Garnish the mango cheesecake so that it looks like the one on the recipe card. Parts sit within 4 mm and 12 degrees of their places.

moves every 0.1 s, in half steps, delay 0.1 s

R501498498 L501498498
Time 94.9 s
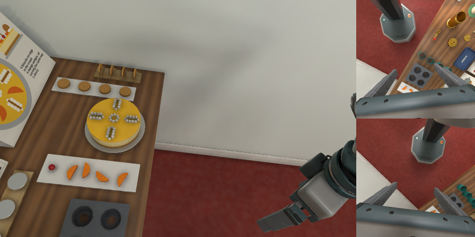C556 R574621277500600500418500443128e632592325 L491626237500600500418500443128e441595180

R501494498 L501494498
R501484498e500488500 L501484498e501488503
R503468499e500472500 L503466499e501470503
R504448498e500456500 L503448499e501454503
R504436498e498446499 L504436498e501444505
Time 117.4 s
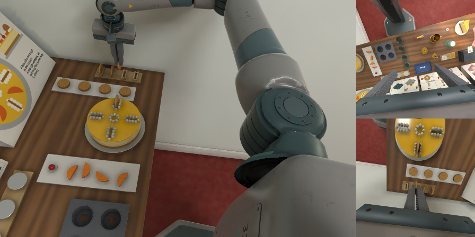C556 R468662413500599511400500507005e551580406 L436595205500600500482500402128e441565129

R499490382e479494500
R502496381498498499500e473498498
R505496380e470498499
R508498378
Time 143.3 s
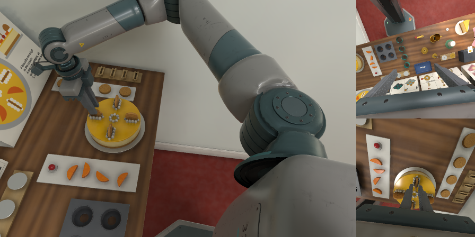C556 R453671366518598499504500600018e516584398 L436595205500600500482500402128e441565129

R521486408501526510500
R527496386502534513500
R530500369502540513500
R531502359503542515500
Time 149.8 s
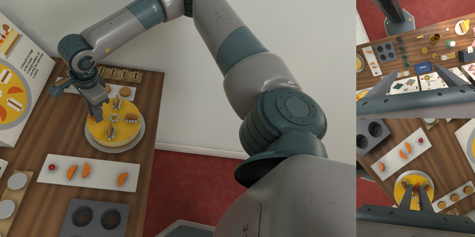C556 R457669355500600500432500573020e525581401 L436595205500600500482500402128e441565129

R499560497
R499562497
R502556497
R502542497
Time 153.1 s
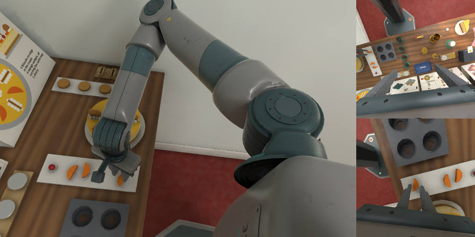C556 R480690315500600500411500546028e506597391 L436595205500600500482500402128e441565129

R502510501500498500500
R502522501500496500500
R502534501
R503538499e493516492
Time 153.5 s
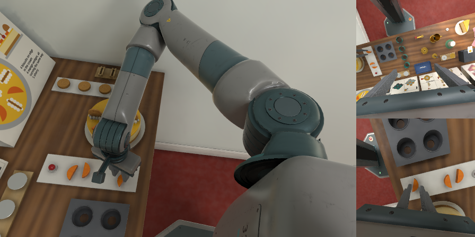C556 R480692315500600500411500545028e506598391 L436595205500600500482500402128e441565129

R503532499
R503522499
R503512499
hold
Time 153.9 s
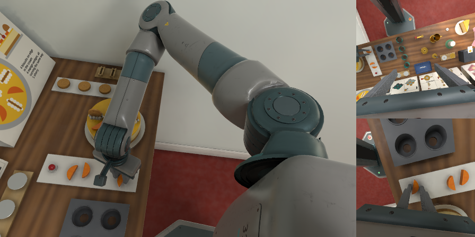C556 R480697315500600500410500545028e505600390 L436595205500600500482500402128e441565129

hold
hold
R503498499500500500490
hold
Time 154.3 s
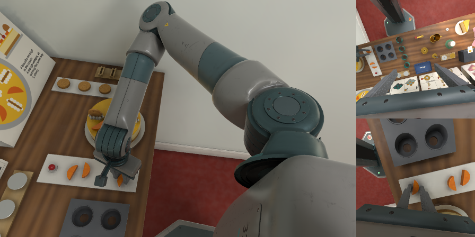C556 R480697315500600499410500545026e505600390 L436595205500600500482500402128e441565129

hold
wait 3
R501488498
R502476501
R500448507502502501500
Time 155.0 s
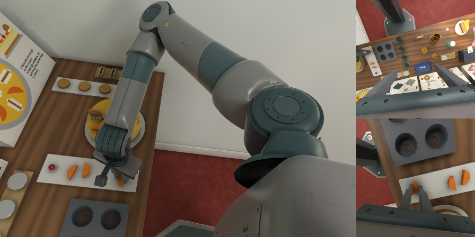C556 R480697315500600499410501544020e505600390 L436595205500600500482500402128e441565129

R502422517502504501500
R499400534500508500500
R500388551500512500500e555426537
R498386571500514500500e575422541
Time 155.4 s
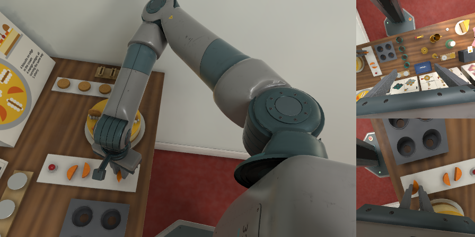C556 R480687317500600500411500546020e508595393 L435595205500600500482500402128e441565129

R500392583500514500500e594426545
R499408594500514500500
R498428598500516500500
R499454601500516500500
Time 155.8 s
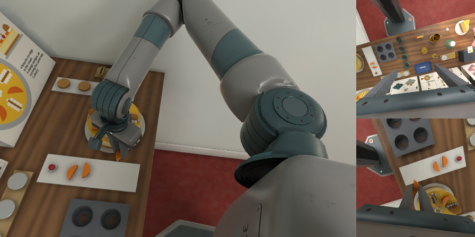C556 R479669331499600500415500553020e526582401 L436595205500600500482500402128e441565129

R502476605501516498500
R502490608501516498500
R503494610501516498500
R503496610502516501500
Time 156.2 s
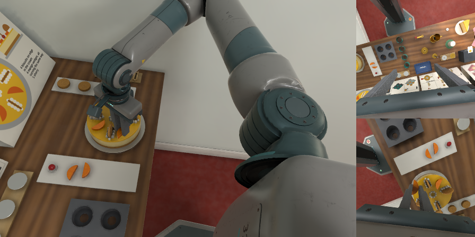C556 R479665347500600499420501560020e541580405 L436595205500600500482500402128e441565129

R501498609502516501500
R500498604502516501500
R498500598502516501500
R501500586502516501500
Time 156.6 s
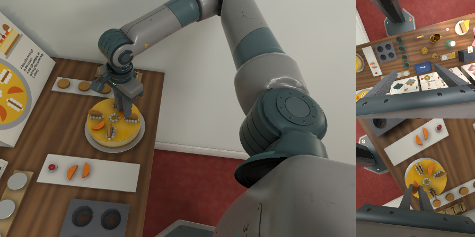C556 R479665364500600499426501567020e552580406 L436595205500600500482500402128e441565129

R503500574502514501500
R504502553
R503506534500506500500
R502508517
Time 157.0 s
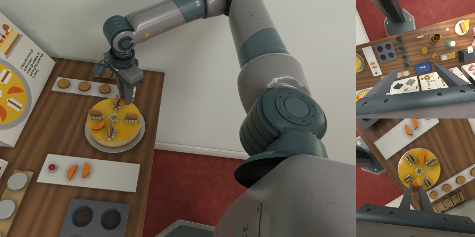C556 R479666375500600499430500572020e556580406 L436595205500600500482500402128e441565129

R501506505
R502504501503502499500
hold
hold
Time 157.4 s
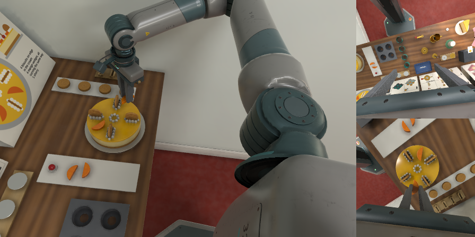C556 R479667377500600500431500573020e557580406 L436595205500600500482500402128e441565129

hold
hold
R502514497499494502500
R502532497499490502500
